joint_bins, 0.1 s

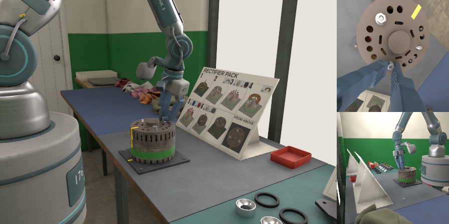R joints -25 31 120 26 35 -36, 410 246 135, -16 20 -97, -60 76 26, 12. Torso joints 255. Camera 328 -632 399, 10 96 -27, 99 -11 0

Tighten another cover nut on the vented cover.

128 127 130 132 124 138 27 128
